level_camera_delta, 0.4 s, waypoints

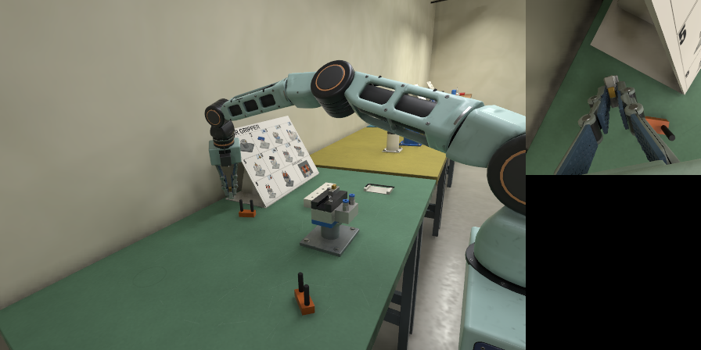R -139 326 915, -4 95 32, 99 0 12, 13. Base. Camera 400, -2 30 95, 100 8 0

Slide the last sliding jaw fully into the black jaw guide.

R537446456500500500487 B500500500
